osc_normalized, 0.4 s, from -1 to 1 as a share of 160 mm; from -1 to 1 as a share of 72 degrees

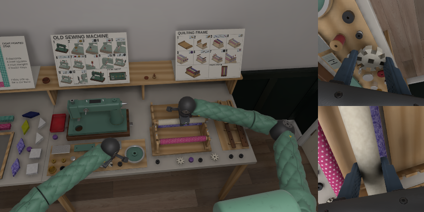R 774 37 168, 21 0 -98, 98 0 21, 33. L 576 459 126, 13 17 -98, -79 62 0, 44. Base. Camera -58 310 1391, 61 -10 -78, -11 -99 4

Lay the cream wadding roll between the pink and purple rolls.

[-0.134, -0.006, -0.153, 0.001, 0.035, 0.000, 1.00, 0.000, 0.000, 0.000, 0.000, 0.000, 0.000, 0.38, 0.000, 0.000, 0.000]
